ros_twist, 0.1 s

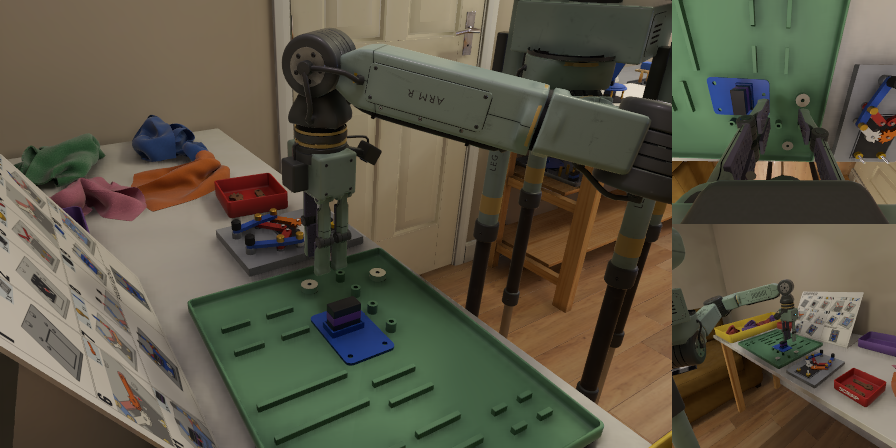R 667 -138 89, 0 -1 -100, -31 -95 1, 37. Camera 1118 265 436, -68 -57 -45, -64 76 1

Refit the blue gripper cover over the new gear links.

twist: {linear: {x: 0.071, y: 0.166, z: -0.027}, angular: {x: 0.03, y: -0.01, z: -0.19}}
gripper: {position: 0.037}
